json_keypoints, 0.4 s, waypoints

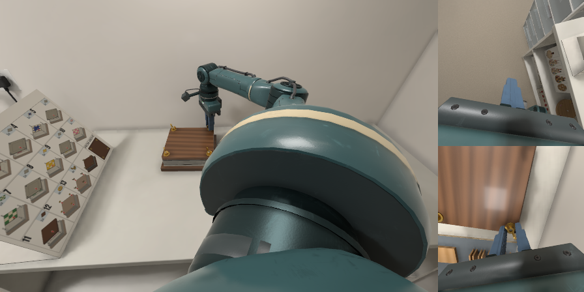R 383 -648 83, 1 0 -100, 75 -66 0, 19. L 428 251 203, 37 -1 -93, -1 -100 0, 0. Base. Head -64 40. Camera 66 -77 523, 33 -69 -64, -90 -43 0
{"right": {"points": [381.7, -648.3, 202.9, 367.7, -635.2, 82.8, 397.4, -661.1, 83.0]}, "left": {"points": [383.5, 251.8, 313.9, 428.3, 241.0, 202.7, 428.4, 261.0, 202.6]}, "base": [0.0, 0.0, 0.000], "head": [-1.122, 0.699]}

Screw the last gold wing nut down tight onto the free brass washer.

{"right": {"points": [381.5, -648.2, 202.7, 371.0, -638.1, 82.6, 393.6, -657.9, 82.7]}, "base": [0.1, 0.0, 0.000]}
